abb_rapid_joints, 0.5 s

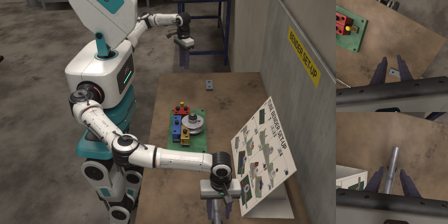R joints 87 44 -92 49 -89 85 -96, 587 -433 73, 0 0 -100, -98 -20 0, 50. L joints 119 86 -101 122 -79 104 78, 332 390 207, 1 0 -100, -66 75 0, 30. Torso joints 405. Base. Camera 602 -1100 1038, -20 77 -60, 98 21 -6
T_ROB_R: MoveAbsJ [86.9,43.9,-91.8,49.4,-89.2,85.3,-95.8], vmax, fine, tool0;
T_ROB_R: g_MoveTo 50.4;
T_ROB_L: MoveAbsJ [119.2,86.0,-100.6,121.7,-78.5,104.3,78.4], vmax, fine, tool0;
T_ROB_L: g_MoveTo 30.4;
Set_torso [404.6];
Set_base [0.0,0.0,0.0];

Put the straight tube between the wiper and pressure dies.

T_ROB_R: MoveAbsJ [86.4,44.0,-91.9,56.9,-89.7,85.0,-86.7], vmax, fine, tool0;
